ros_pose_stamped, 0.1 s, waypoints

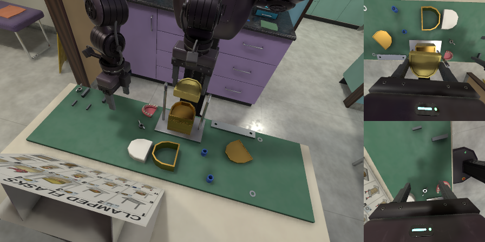R 455 -218 985, 0 1 -100, -99 12 0, 74. L 434 8 1097, 1 1 -100, -6 -100 -1, 78. Base. Camera 873 47 1466, -63 -6 -77, -24 96 12
right_pose: {position: {x: 0.4552, y: -0.2178, z: 0.9847}, orientation: {x: -0.662, y: 0.750, z: 0.003, w: 0.001}}
right_gripper: {position: 0.0740}
left_pose: {position: {x: 0.4339, y: 0.0081, z: 1.0966}, orientation: {x: -1.000, y: 0.030, z: -0.003, w: 0.003}}
left_gripper: {position: 0.0777}
base: {forward: 0.0000, left: 0.0000, turn_left: 0.000}

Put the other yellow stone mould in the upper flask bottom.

right_pose: {position: {x: 0.4561, y: -0.2177, z: 0.9847}, orientation: {x: -0.668, y: 0.744, z: 0.001, w: 0.000}}
left_pose: {position: {x: 0.4262, y: 0.0045, z: 1.0735}, orientation: {x: -1.000, y: -0.003, z: -0.002, w: 0.002}}
left_gripper: {position: 0.0630}
base: {forward: 0.0002, left: 0.0000, turn_left: 0.000}
